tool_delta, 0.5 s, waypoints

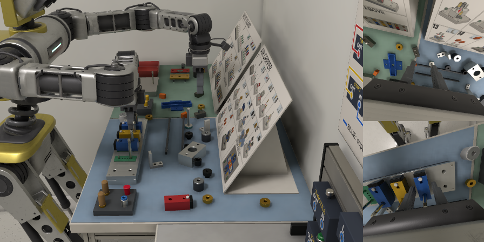R -171 623 1184, 0 100 0, 3 0 100, 41. L 46 549 1298, 0 100 0, -2 0 -100, 39. Base. Camera 676, -1 46 89, 100 3 0

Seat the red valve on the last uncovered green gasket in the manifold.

R500500490500500502498 L500499500500500500500 B501500500
